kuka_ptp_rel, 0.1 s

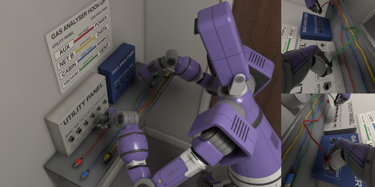R joints 44 31 -6 113 38 -72 -57, 573 -247 114, 60 -33 -73, 47 88 -2, 8, tips 15 30 124, 16 61 125, 7 45 63, -10 43 56. L joints 60 40 -39 116 30 -65 -27, 570 149 113, 60 32 -73, -46 89 2, 3, tips 15 -34 124, 16 -60 126, 6 -45 63, -10 -43 56. Torso joints 448. Base. Camera 23 821 1108, 34 -65 -68, -89 -46 0

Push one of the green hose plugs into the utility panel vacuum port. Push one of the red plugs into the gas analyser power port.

R: PTP_REL {A1 1.13, A2 0.13, A3 -1.55, A4 -1.17, A5 4.62, A6 0.19, A7 -4.84}
R: GRIP(0.0)
L: PTP_REL {A1 1.98, A2 -0.72, A3 -1.81, A4 -1.97, A5 5.46, A6 2.27, A7 -6.12}
L: GRIP(0.0)
